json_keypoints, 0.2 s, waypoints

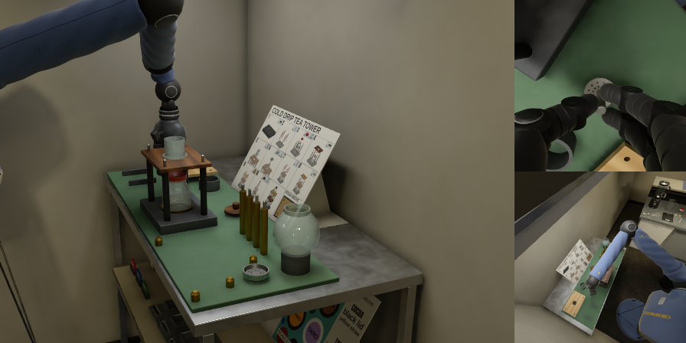R 657 133 78, 0 0 -100, -70 71 0, 1, tips 0 -13 177, 15 8 177, -15 13 179. Base. Camera 482 -1605 643, 24 92 -31, 97 -25 1
{"arm": {"points": [656.8, 132.8, 197.9, 664.5, 125.5, 77.9, 649.5, 140.8, 77.9], "thumb": [0.0, -13.2, 177.0], "index": [15.2, 8.5, 177.3], "middle": [-15.2, 12.9, 179.1]}, "base": [0.0, 0.0, 0.000]}

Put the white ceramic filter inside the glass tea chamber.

{"arm": {"points": [656.4, 133.0, 207.9, 664.1, 125.9, 87.9, 649.9, 140.4, 87.9], "thumb": [0.0, -8.9, 175.0], "index": [15.2, 8.4, 177.4], "middle": [-15.2, 6.8, 177.0]}, "base": [-0.2, 0.7, 0.001]}
